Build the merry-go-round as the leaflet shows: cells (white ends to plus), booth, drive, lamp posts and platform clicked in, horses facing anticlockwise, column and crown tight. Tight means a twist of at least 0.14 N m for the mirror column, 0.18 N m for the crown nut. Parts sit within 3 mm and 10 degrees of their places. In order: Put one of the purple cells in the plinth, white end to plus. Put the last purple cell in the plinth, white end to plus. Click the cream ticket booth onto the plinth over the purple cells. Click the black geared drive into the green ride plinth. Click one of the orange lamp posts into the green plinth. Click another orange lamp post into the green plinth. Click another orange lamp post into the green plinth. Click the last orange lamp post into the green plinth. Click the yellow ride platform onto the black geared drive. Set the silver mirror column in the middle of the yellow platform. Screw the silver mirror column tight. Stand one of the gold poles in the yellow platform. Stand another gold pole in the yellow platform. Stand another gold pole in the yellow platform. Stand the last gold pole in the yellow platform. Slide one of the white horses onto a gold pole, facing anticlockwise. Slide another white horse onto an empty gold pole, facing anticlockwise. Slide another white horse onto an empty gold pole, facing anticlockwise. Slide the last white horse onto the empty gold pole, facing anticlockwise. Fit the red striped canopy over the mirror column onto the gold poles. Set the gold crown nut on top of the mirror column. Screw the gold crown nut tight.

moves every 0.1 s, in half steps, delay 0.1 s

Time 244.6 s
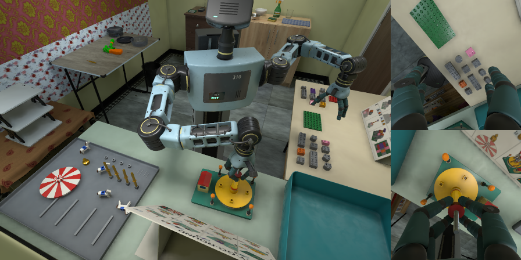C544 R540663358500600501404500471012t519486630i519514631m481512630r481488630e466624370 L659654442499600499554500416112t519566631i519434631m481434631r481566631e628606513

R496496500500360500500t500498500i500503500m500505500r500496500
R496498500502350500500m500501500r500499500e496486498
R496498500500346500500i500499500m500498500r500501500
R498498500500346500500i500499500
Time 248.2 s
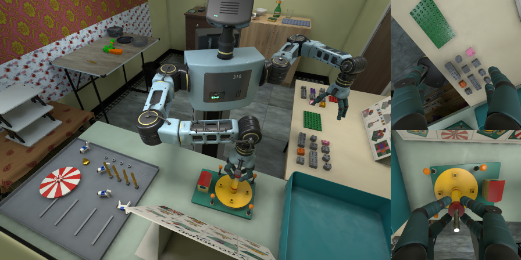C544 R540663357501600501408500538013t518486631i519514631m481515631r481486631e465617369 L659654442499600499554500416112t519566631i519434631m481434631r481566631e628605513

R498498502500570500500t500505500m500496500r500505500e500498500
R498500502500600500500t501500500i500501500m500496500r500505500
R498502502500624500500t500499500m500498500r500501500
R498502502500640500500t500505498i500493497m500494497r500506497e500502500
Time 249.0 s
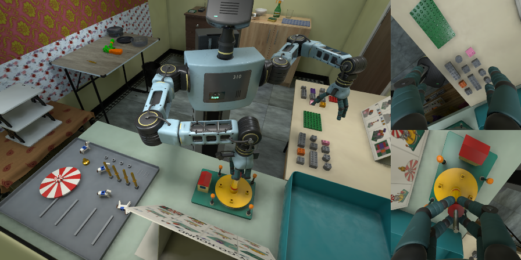C544 R540663357501600500502500600002t519492630i519509630m481508629r481493630e465617369 L659654442499600499554500416112t519566631i519434631m481434631r481566631e628605513

R500498500500650500500t499510495i500484492
R500498500500650500500
R500498500500650500500
R500498502500650500500e502502500
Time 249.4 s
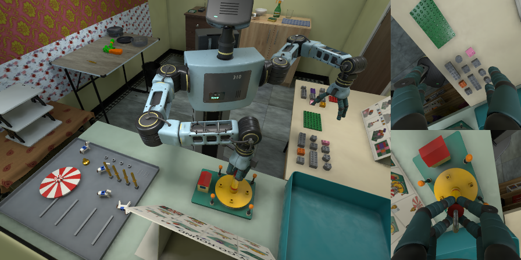C544 R540663357500600499576501566001t519492630i519509630m481508629r481493630e465618369 L659654442499600499554500416112t519566631i519434631m481434631r481566631e628606513

R500498502500650500500
R498498502500648500500
R498496502500648500500
R498496504500650498500
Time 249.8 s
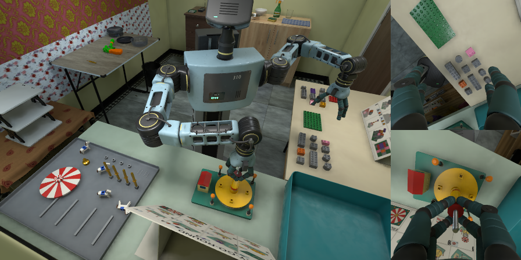C544 R540663357499600499599501488001t519492630i519509630m481507629r481493630e465619369 L659654442499600499554500416112t519566631i519434631m481434631r481566631e628606513

R498496504500650498500e500504500
R498498504498650498500
R500498504500650500500
R500498502500650500500
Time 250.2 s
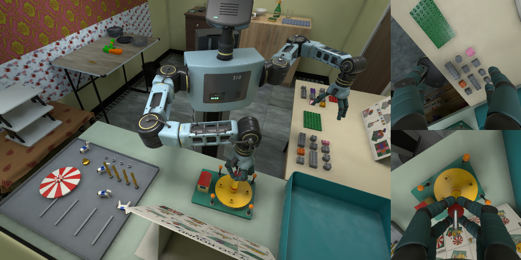C544 R539663357499600499558500419001t519492630i519509630m481508629r481493630e465620369 L659654442499600499554500416112t519566631i519434631m481434631r481566631e628606513

R500498502500650500500
R500498502500650500500e504502500
R500498502498650500500
R500498502498650498500
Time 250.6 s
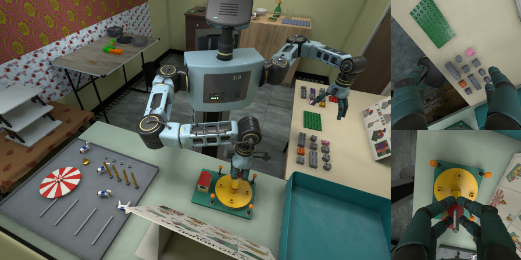C544 R540663357498600501469500405000t519492630i519509630m481508629r481494630e466621370 L659654442499600499554500416112t519566631i519434631m481434631r481566631e628606513

R500498502498650498500
R500498500500650498500
R500498500500642500500
R500498500500604500500
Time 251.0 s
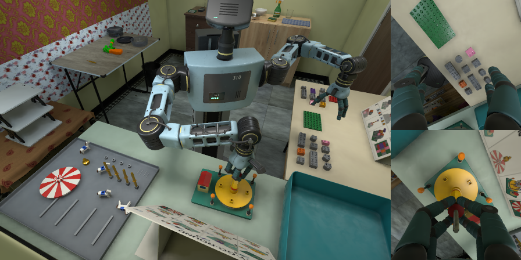C544 R540663357500600501413500450000t519492630i519509630m481508629r481494630e466623370 L659654442499600499554500416112t519566631i519434631m481434631r481566631e628606513

hold
hold
hold
hold
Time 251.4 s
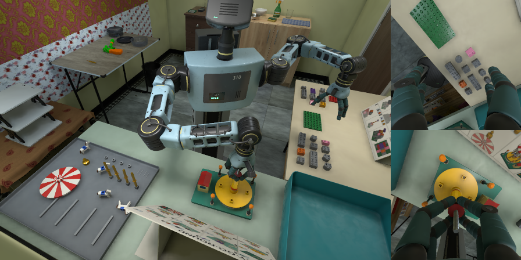C544 R540663357500600501401500483000t519492630i519509630m481508629r481494630e466624370 L659654442499600499554500416112t519566631i519434631m481434631r481566631e628606513

hold
R498500502500500500500
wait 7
R500498500500496500500t499509496i500485493
R500496500500490500500t499503498i500491496m500493497r500507496
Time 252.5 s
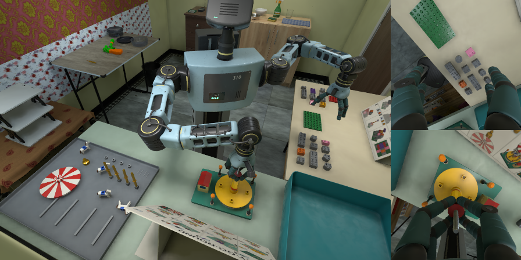C544 R540663357500600501401500483000t519492630i519509630m481508629r481494630e466624370 L659654442499600499554500416112t519566631i519434631m481434631r481566631e628606513

R500496500500474500500t499495501i500502500m500504501r500495500
R500496500498452498500t499489502i500509501m500511502r500488502
R500496502500416498500t499489502i500510501m500512502r500487502
R498498502500384498500t500490501i500509500m500512501r500488501
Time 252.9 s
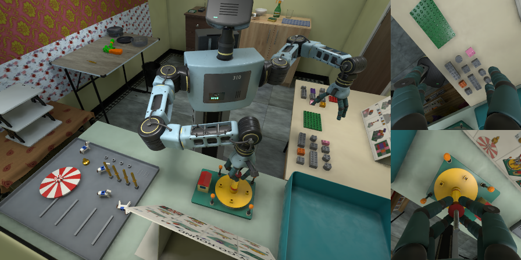C544 R540663357500600501406500467012t519486631i519514631m481513630r481488631e466624370 L659654442499600499554500416112t519566631i519434631m481434631r481566631e628606513

R496498502500360500500t500497500i500505500r500494500
R494498502500350500500i500501500m500502500r500499500e496486498
R494498502500348500500m500499500r500501500
R496500502500346500500m500498500
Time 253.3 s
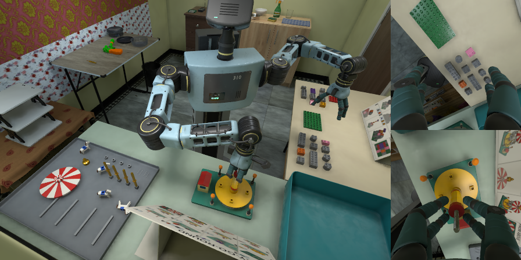C544 R540663358499600501454500411024t519480631i519520631m481521631r481480631e466623370 L659654442499600499554500416112t519566631i519434631m481434631r481566631e628606513

R496500502500346500500
R498500500500346500500
R498500500500346500500e500486498
R498500500500346500500
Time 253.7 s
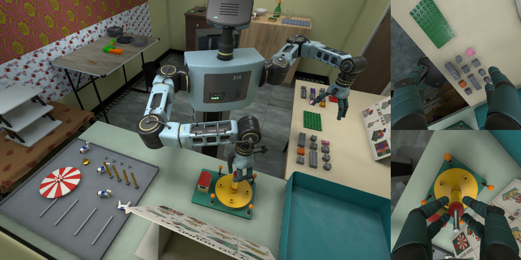C544 R539663357499600500537500407023t518480631i519519631m481519631r481481631e465622370 L659654442499600499554500416112t519566631i519434631m481434631r481566631e628606513

R498500502500346500500
R498498502500346500500
R498498502500346500500
R498500502500346500500
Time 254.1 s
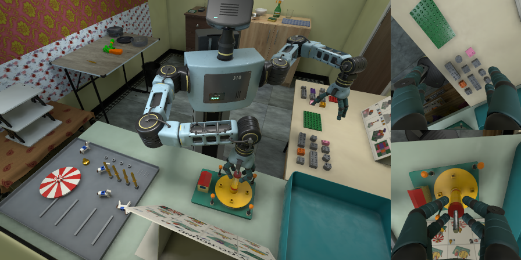C544 R539663357499600499594500467023t518480631i519519631m481519631r481481631e465620369 L659654442499600499554500416112t519566631i519434631m481434631r481566631e628606513

R498500502500348500500e498492500
R498500502500348500500
R498500502500346502500
R498500502500346502500
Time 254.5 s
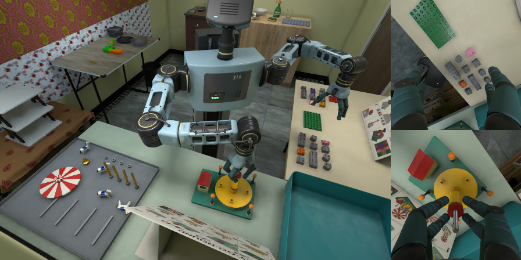C544 R540663357501600499587500549023t518480631i519519631m481519631r481481631e464619369 L659654442499600499554500416112t519566631i519434631m481434631r481566631e628606513

R498498502500346500500
R498498502500346500500e500488498
R496498502500346500500
R496498500500346500500
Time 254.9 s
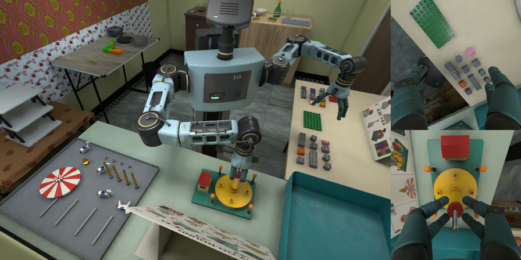C544 R540663357501600500519500598023t518480631i519519631m481519631r481481631e465618369 L659654442499600499554500416112t519566631i519434631m481434631r481566631e628606513

R498498500500346500500
R500498500500346500500
R500498502500346500500e502492500
R498498502500354500500
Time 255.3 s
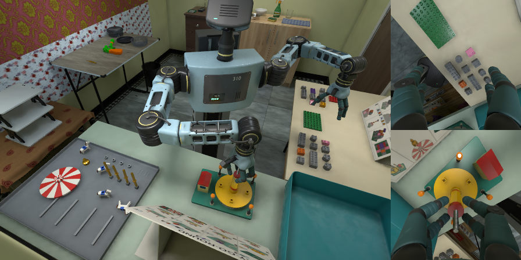C544 R540663357501600501430500572023t518480631i519519631m481519631r481481631e465617369 L659654442499600499554500416112t519566631i519434631m481434631r481566631e628607513

R498498502500394498500
hold
hold
R498500500498494500500
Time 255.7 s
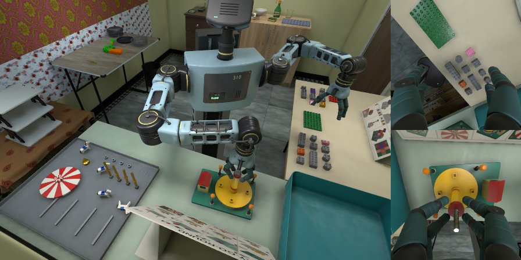C544 R540663357501600501406500534023t518480631i519519631m481519631r481481631e465616369 L659654442499600499554500416112t519566631i519434631m481434631r481566631e628606513

hold
hold
R498498502500500500500
R498498502500502500500t500505500i500495500m500495500r500505500
R498498502500506500500
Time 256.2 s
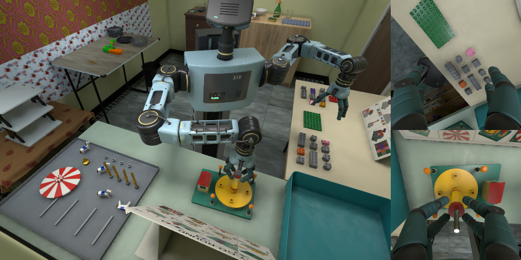C544 R540663357500600501405500533023t518480631i519519631m481519631r481481631e465616369 L659654442499600499554500416112t519566631i519434631m481434631r481566631e628606513

R498500502500512500500t500505500i500495500m500495500r500505500
R498500502500518500500t500505500i500495500m500495500r500505500
R496500502500532500500t500505500i500495500m500495500r500505500
R496500502500556498500t500505500i500495500m500495500r500505500
